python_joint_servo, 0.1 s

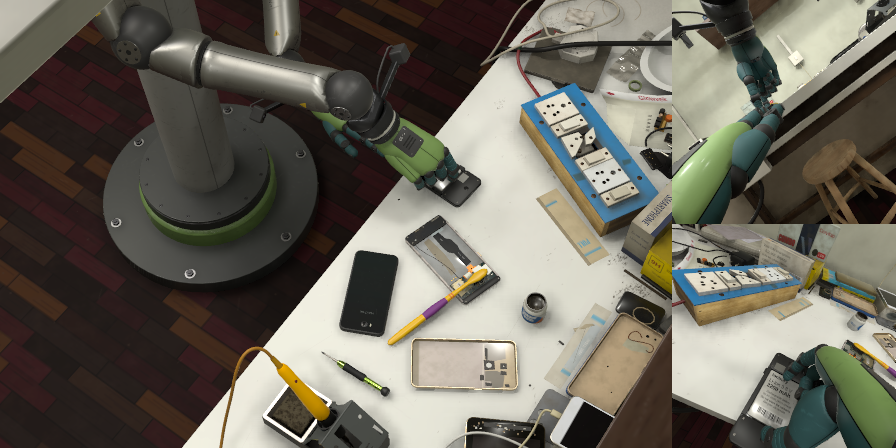R joints 39 0 -29 54 20 -49 25, 684 -5 772, -3 31 -95, 100 7 -1, 40, tips 16 9 124, 15 85 125, 6 44 74, -10 40 66, -21 39 59. L joints 12 1 -51 56 -96 -45 121, 545 -7 664, 70 -3 -71, -71 4 -70, 30, tips 55 -104 74, 27 -143 97, 5 -154 102, -18 -145 98, -40 -123 85. Camera 1234 -752 2104, -38 36 -85, 75 66 -6
right.servo_j([0.677, -0.007, -0.515, 0.938, 0.352, -0.855, 0.434])
right.gripper.move(0.040)
right.move_thumb(0.016, 0.009, 0.124)
right.move_index(0.015, 0.085, 0.125)
right.move_middle(0.006, 0.044, 0.074)
right.move_ring(-0.010, 0.040, 0.066)
right.move_little(-0.021, 0.039, 0.059)
left.servo_j([0.205, 0.022, -0.897, 0.971, -1.669, -0.778, 2.106])
left.gripper.move(0.030)
left.move_thumb(0.055, -0.104, 0.074)
left.move_index(0.027, -0.143, 0.097)
left.move_middle(0.005, -0.154, 0.102)
left.move_ring(-0.018, -0.145, 0.098)
left.move_little(-0.040, -0.123, 0.085)

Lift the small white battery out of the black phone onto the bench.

right.servo_j([0.678, -0.009, -0.515, 0.933, 0.352, -0.851, 0.433])
right.gripper.move(0.041)
right.move_thumb(0.015, 0.010, 0.124)
right.move_index(0.015, 0.083, 0.125)
right.move_middle(0.006, 0.044, 0.075)
right.move_ring(-0.010, 0.040, 0.067)
right.move_little(-0.021, 0.040, 0.060)
left.servo_j([0.206, 0.022, -0.897, 0.970, -1.669, -0.778, 2.106])
left.gripper.move(0.029)
left.move_index(0.027, -0.143, 0.096)
left.move_middle(0.004, -0.153, 0.102)
